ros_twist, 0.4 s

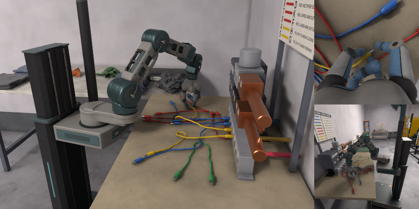R 409 394 24, -6 5 -100, 65 76 0, 12, tips 0 -15 160, 45 0 157, 0 16 158, 23 0 98. Base. Camera 758 -962 601, -35 86 -38, 93 36 -2

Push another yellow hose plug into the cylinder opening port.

twist: {linear: {x: 0.000, y: 0.000, z: 0.000}, angular: {x: 0.00, y: 0.00, z: 0.00}}
gripper: {position: 0.000}
thumb: {thumb_x: 0.000, thumb_y: 0.000, thumb_z: 0.000}
index: {index_x: 0.000, index_y: 0.000, index_z: 0.000}
middle: {middle_x: 0.000, middle_y: 0.000, middle_z: 0.000}
ring: {ring_x: 0.000, ring_y: 0.000, ring_z: 0.000}
cmd_vel: {linear: {x: 0.000, y: 0.000}, angular: {z: 0.000}}
